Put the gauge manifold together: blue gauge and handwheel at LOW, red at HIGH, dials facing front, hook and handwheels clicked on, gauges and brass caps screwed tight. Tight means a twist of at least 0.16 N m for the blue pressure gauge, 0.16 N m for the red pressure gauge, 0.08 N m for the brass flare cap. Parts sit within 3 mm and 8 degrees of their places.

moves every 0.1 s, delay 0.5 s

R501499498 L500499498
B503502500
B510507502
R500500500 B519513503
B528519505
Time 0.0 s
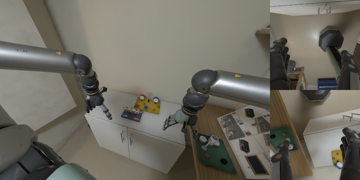C534 R560611318500600500411500545126t500425645i523574647m500574647r477574647e611529267 L449603341500600500589500455126t500576645i523426647m500426647r477426647e392506299 E527535

B537525506
B544530507
B548532508
B551535509
B551535509
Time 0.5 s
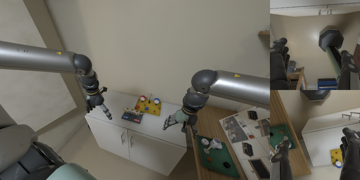C534 R560611319500600500411500545126t500425645i523574647m500574647r477574647e611529267 L449602342500600500589500455126t500576645i523426647m500426647r477426647e392506300 E527535

B550534508
B547532508
B543529507
B536525506
B527519504
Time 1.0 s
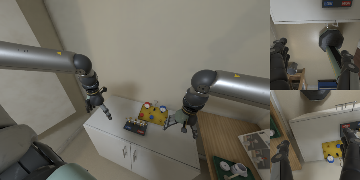C534 R560611318500600499411500545126t500425645i523574647m500574647r477574647e611529263 L449603341500600500589500455126t500576645i523426647m500426647r477426647e392506296 E527535

L501497495 B519513503
B509505502
hold
hold
hold
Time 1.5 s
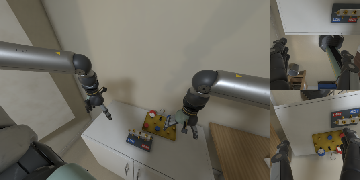C534 R560611317500600499411500545126t500425645i523574647m500574647r477574647e611528263 L449603340500600499589500455126t500576645i523426647m500426647r477426647e392506295 E527535

hold
hold
hold
hold
hold
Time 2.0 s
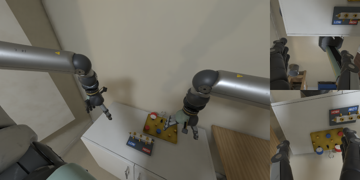C534 R560611318500600500411500545126t500425645i523574647m500574647r477574647e611529267 L449602341500600500589500455126t500576645i523426647m500426647r477426647e391506299 E527535

hold
L504503501502488491500t500499500i500501500m500501500r500501500
L509510506503476482500t500496500i500504500m500504500r500504500
L514519508502471478500t500492500i500508500m500508500r500508500
L520526509500470478500t500490500i500510500m500510500r500510500
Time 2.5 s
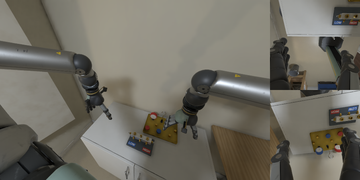C534 R560611318500600499411500545126t500425645i523574647m500574647r477574647e611529266 L449603341500600500589500455126t500576645i523426647m500426647r477426647e392506299 E527535

L527531509497470480500t500489500i500511500m500511500r500511500
L533533509494469481500t500491500i500510500m500510500r500510500
L536533510491470482500t500493500i500511500m500511500r500511500
L535531510490471484500t500494500i500511500m500511500r500511500
L536532508488471486500t500494500i500511500m500511500r500511500
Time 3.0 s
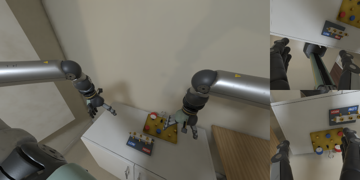C534 R560611318500600500411500545126t500425645i523574647m500574647r477574647e611529267 L453607344521598505596480482124t500572645i523430647m500430647r477430647e379523296 E527535

L538531508486472488500t500493500i500511500m500511500r500511500
L541530507484472490500t500492499i500511500m500511500r500511500
L542527507484472492500t500491499i500505500m500505500r500505500
L544525506483472495500t500491500i500505500m500505500r500505500
L546524505482473497500t500490500i500504500m500504500r500504500
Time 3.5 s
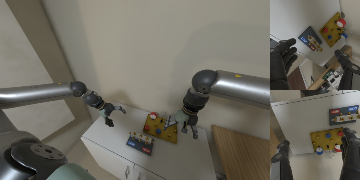C534 R560611318500600500411500545126t500425645i523574647m500574647r477574647e611529267 L473627351550586514574450545092t500559646i523448647m500448647r477448647e375546300 E527535

L547522505481473499500t500495500i500500499m500500499r500500499
L546521504481472501500t500495500i500504500m500504500r500504500
L548520503482471503500t500500499i500501500m500501500r500501500e561525527
L548518502483471505500t500497500e562507531
L548515501483471507500t500497500i500502500m500502500r500502500e566494534
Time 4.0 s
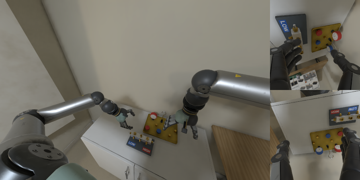C534 R560611318500600500411500545126t500425645i523574647m500574647r477574647e611529267 L496643355555582516530463588071t500548645i523459647m500459647r477459647e387582311 E527535

L549515500483470509500t500488499i500506499m500506499r500506499e572486532
L549514499485469511500t500498500i500499500m500499500r500499500e578477528
L547513498486468513500t500499500i500498500m500498500r500498500e581469522
L543513498488468514500e585466513
L539513498490469515500e587466500
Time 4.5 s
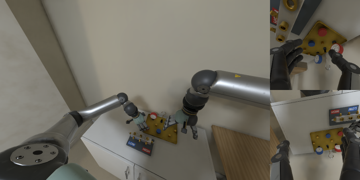C534 R560611318500600500411500545126t500425645i523574647m500574647r477574647e610529267 L522655358543589512479497598063t500543645i523462647m500462647r477462647e418600326 E527535

L530516498492471514500e580472489
L522519499495472512500e573481480
L512513500498481508500e550490481
L504503500500493502500
L499500500500498500500
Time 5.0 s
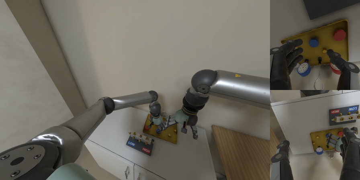C534 R560611318500600500411500545126t500425645i523574647m500574647r477574647e610528266 L546663357516599505427509568059t500539645i523462646m500462646r477462646e460586338 E527535

L497500499
hold
L495509504
L490523511
L490527510
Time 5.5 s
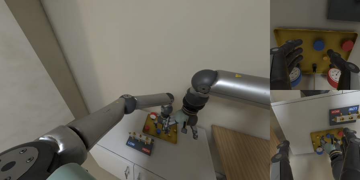C534 R560611318500600500411500545126t500425645i523574647m500574647r477574647e609528267 L554670358500600500408500539059t500539645i523462646m500462646r477462646e489577332 E527535

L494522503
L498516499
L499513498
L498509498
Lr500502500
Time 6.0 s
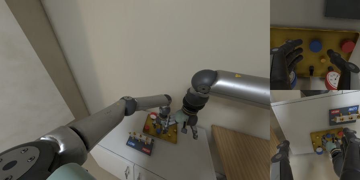C534 R560611318500600500411500545126t500425645i523574647m500574647r477574647e610528267 L552677361500600500408500539059t500539645i523462646m500462646r477462646e490580331 E527535

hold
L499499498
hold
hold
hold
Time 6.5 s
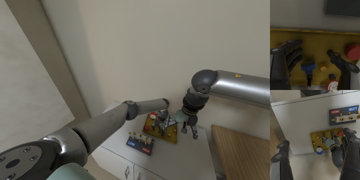C534 R560611318500600500411500545126t500425645i523574647m500574647r477574647e610528267 L552684361500600500408500539059t500539645i523462646m500462646r477461646e492584328 E527535

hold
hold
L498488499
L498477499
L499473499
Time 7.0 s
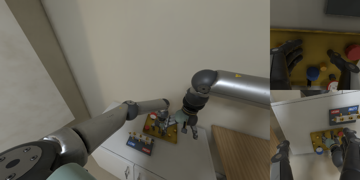C534 R560611318500600500411500545126t500425645i523574647m500574647r477574647e610528267 L552685361500600500408500539059t500539645i523462646m500462646r477462646e493584328 E527535

L499476498
L499484499
hold
L499499498
hold
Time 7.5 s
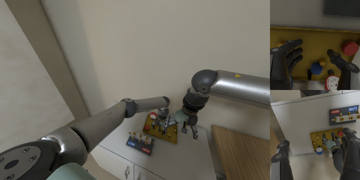C534 R560611318500600500411500545126t500425645i523574647m500574647r477574647e610528266 L552679361500600500408500539059t500539645i523462646m500462646r477462646e490582330 E527535

L499499500500501499500t500498500i500502500m500502500r500502500
L502499508503504497500t500499500i500500501m500500501r500500501
L505499519507508495500t500494499i500503500m500503500r500503500
L505498530508511495500t500499500i500501500m500501500r500501500
L505497538508514496500t500499500
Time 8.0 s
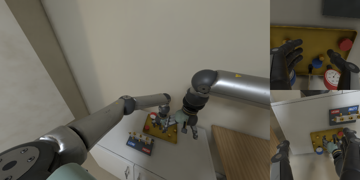C534 R560611318500600500411500545126t500425645i523574647m500574647r477574647e610528266 L552673361500600500408500539059t500539645i523462646m500462646r477462646e489579332 E527535

L505499535508513497500t500492499i500505499m500505499r500505499
L505500528507510497500t500499500i500501500m500501500r500501500
L502500514504506498500t500497500i500502500m500502500r500502500
L499499504t500503500
hold
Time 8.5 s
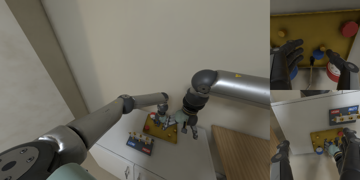C534 R560611318500600500411500545126t500425645i523574647m500574647r477574647e610528267 L554673372507599509414502551055t500536645i523464647m500464647r477463647e487578333 E527535

Lt500502500
hold
hold
L498498497
hold
